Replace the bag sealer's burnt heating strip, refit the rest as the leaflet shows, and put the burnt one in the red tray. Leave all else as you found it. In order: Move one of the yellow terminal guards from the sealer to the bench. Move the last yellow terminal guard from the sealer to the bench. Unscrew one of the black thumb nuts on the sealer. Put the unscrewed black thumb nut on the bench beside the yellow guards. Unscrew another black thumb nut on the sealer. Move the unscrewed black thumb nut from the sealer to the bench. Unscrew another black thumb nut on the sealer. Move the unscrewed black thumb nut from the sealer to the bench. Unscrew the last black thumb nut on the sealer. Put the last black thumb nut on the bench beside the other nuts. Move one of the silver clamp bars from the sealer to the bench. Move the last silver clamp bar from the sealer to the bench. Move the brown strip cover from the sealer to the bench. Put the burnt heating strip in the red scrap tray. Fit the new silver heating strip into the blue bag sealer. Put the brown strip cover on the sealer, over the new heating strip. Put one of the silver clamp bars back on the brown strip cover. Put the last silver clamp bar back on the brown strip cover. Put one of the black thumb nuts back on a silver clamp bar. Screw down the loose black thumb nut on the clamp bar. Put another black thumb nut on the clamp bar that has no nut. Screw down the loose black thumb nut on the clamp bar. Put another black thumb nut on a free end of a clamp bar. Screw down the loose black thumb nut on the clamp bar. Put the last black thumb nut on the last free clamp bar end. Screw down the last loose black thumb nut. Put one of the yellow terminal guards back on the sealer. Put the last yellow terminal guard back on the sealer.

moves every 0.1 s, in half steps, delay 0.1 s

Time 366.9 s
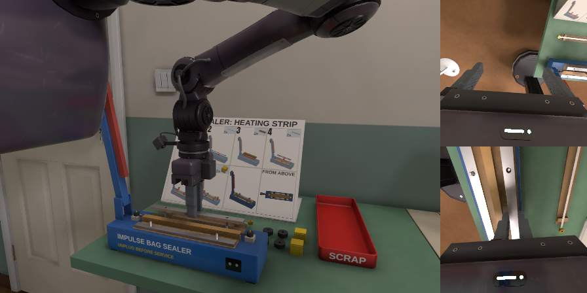C510 R486565394500600500536500593015e543465358 L404502452500600500594500465110e349426401

R501492498
hold
R501496498
hold
hold
R499498497
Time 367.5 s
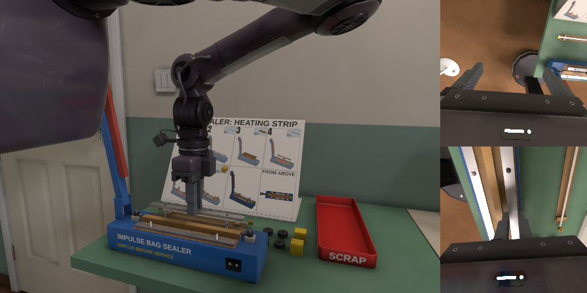C510 R486564394500600500536500593015e543465358 L404502452500600500594500465110e349426401

hold
hold
R501498498
hold
hold
hold
R502498496
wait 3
R503498504
R507498512
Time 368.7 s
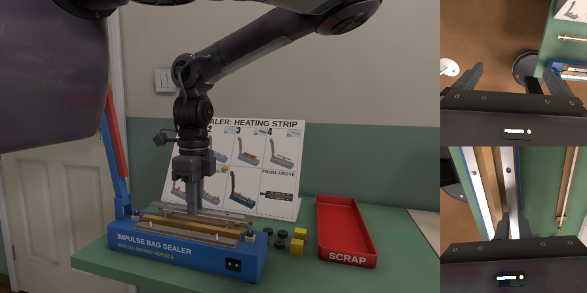C510 R486564394500600500536500593015e543464358 L404502452500600500594500465110e349426401

R512498526503498499500
R513500538
R517506546
R520514550
R521522548
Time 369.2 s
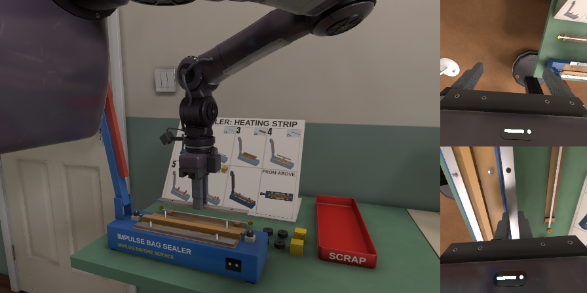C510 R489564401500600501535499594015e541465360 L404502452500600500594500465110e349426401

R517528542e479508521
R514538531
R510544521
R506544510
R504538502
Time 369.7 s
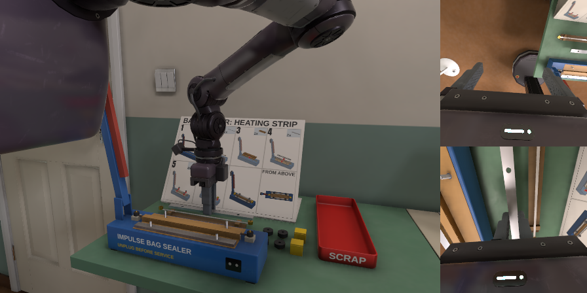C510 R494574414500600501535499594015e536469365 L403502452500600500594500465110e349426401

R499534497
R501530498
R502522496
R502512496
hold
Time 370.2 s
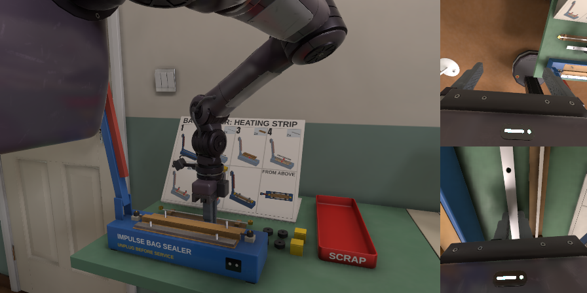C510 R494584414500600501536499593015e535474366 L403502452500600500594500465110e349426401

R501500498
hold
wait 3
R500500496
R500502496
R501504498
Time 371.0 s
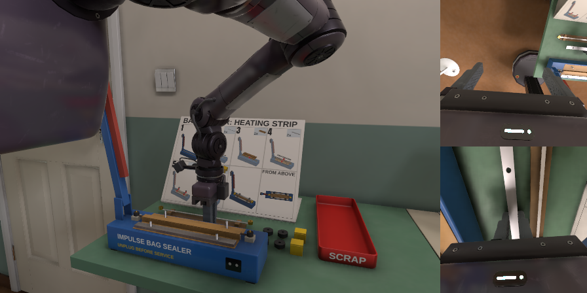C510 R494585414500600501535499593015e535475366 L403502452500600500594500465110e349426401

R501502498499500502500
R499500497
R501500498
R501502498
R500502496
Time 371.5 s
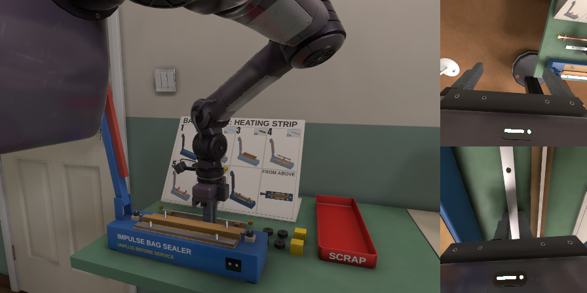C510 R494586414500600500536500593015e534476366 L404502452500600500594500465110e349426401

R500504496
R501498498
hold
hold
hold
hold
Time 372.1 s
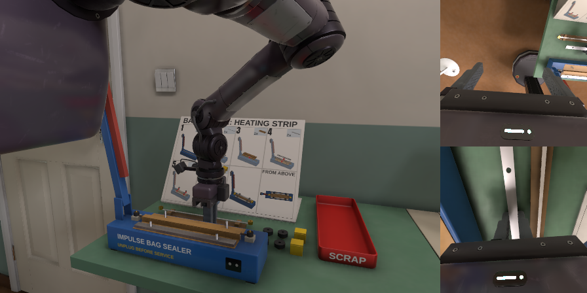C510 R494586414500600500536500593015e534476366 L404502452500600500594500465110e349426401

hold
R500498496500502500515
R500498496500502500507
hold
R501500498
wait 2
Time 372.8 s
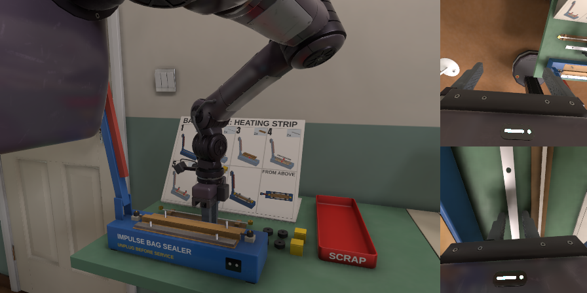C510 R494586414500600500536500593030e534476366 L403502452500600500594500465110e349426401

hold
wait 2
R501492498
R501484498
R503472499
R503462499500498500500
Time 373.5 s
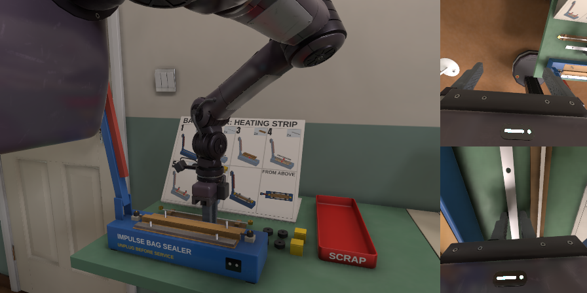C510 R494584414500600500536500593022e535475366 L403502452500600500594500465110e349426401

R499448493
R496438485
R494434477
R489436468
R479450447e514472485
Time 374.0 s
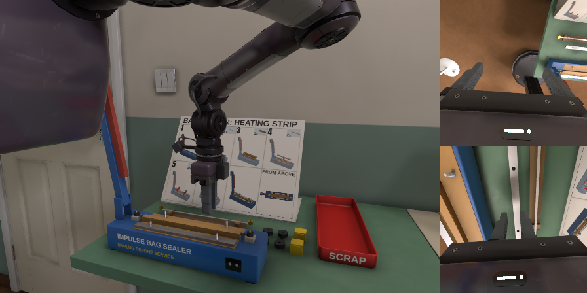C510 R493570412500600501535500594022e539468362 L403502452500600500594500465110e349426401

R470468429e512480486
R468484424
R471492423
R472496426
R476502428498500499497
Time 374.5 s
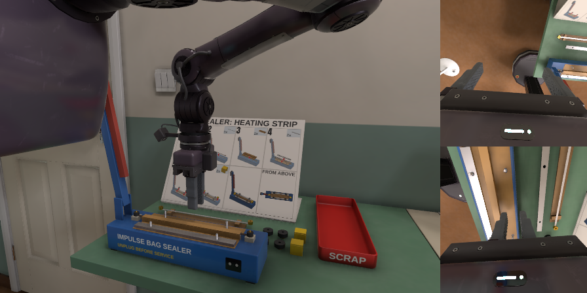C510 R486561394500600501535499593022e543464358 L403502452500600500594500465110e349427401

R479508443
R485514459500500500507
R491518478
R497516492
R501510498
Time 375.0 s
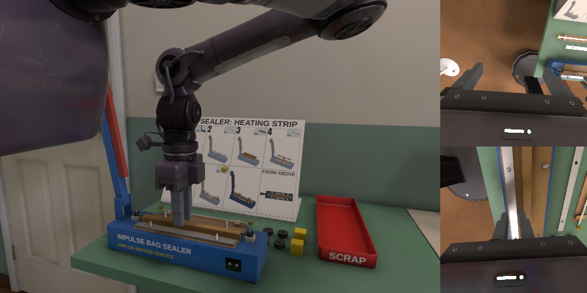C510 R481564381500600500536499593019e544467357 L403502452500600500594500465110e350427401

R501506498
hold
R499500497
hold
hold
hold
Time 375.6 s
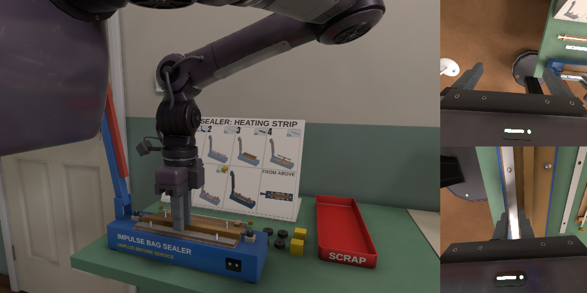C510 R481566381500600500536500593019e544468357 L404502452500600500594500465110e350427401

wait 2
R501500498
hold
R501502498
R499504497
R499504497
R501504498
R502506496
